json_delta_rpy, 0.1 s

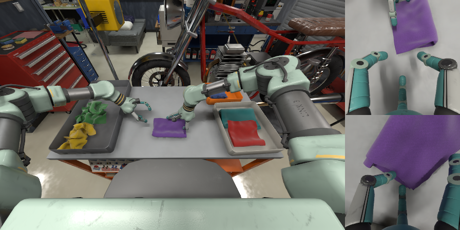R 486 -64 900, -2 10 -99, 99 15 0, 85, tips 0 -25 147, 88 51 136, -22 12 147. L 521 166 944, 0 -61 -79, -96 -21 16, 74, tips 0 45 147, 39 -22 147, -39 -22 146. Base. Head 0 52. Camera 103 2 1487, 61 0 -79, 0 -100 0

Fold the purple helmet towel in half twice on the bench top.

{"right": {"grip": 0.61}}
